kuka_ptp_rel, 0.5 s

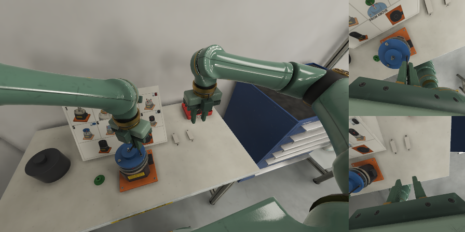R joints 84 49 -78 115 127 -120 108, 416 -214 263, 0 0 -100, -3 -100 0, 30. L joints 110 12 -114 104 124 -78 67, 397 18 228, 0 0 -100, -65 -76 0, 4. Torso joints 410. Base. Camera 120 -25 629, 66 -21 -72, -31 -95 0

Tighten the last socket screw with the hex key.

R: PTP_REL {A1 -0.01, A2 -0.01, A3 0.01, A4 -0.05, A5 -0.01, A6 0.00, A7 -0.04}
L: PTP_REL {A1 -4.48, A2 1.70, A3 4.91, A4 -0.09, A5 -1.63, A6 -6.00, A7 -27.02}
L: GRIP(0.0)
